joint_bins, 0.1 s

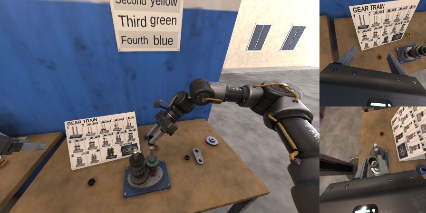R joints 104 36 -94 111 -45 26 -99, 477 -48 1094, -12 69 -71, 99 17 -1, 30. L joints 138 76 -120 122 -61 3 -66, 515 410 1116, 59 -27 -77, -41 -91 0, 88. Torso joints 727. Base. Head -11 30. Camera 139 -18 1448, 85 -17 -50, -20 -98 0

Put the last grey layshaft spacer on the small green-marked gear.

126 128 127 128 128 127 126 25 128 128 128 128 128 128 128 205 128 128 128 128 128 128
